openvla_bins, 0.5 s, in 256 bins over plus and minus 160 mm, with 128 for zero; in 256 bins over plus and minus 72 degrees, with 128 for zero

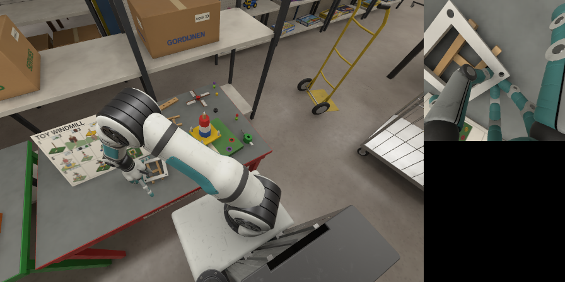R -349 189 907, 13 51 85, -95 30 -4, 16, tips 0 -17 147, 107 -35 134, 8 13 146, -8 13 146, -104 -34 137. Base. Camera 888, 0 -55 -83

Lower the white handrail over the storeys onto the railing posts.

131 106 96 128 127 126 0 128 128 128 120 130 133 128 128 128 127 128 128 130 129 129 128 128 128
